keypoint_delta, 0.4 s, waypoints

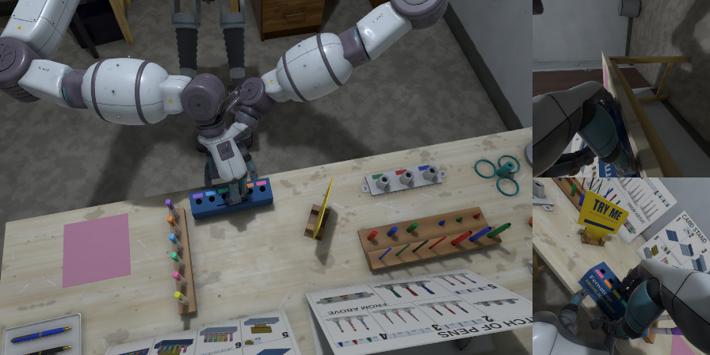R -96 901 435, -17 99 3, 47 10 -88, 71, tips 21 13 153, 30 105 154, 6 103 154. L -95 973 458, 17 57 -81, 98 0 21, 77, tips 22 10 151, 22 -120 155, 8 -54 93. Base. Camera 987, 1 90 44, 100 -1 0

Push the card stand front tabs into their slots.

R501506498500497499496500507t500500500i501496500m500500500 L501503498496502500505502502t504499501i502505501m500499499 B500500500
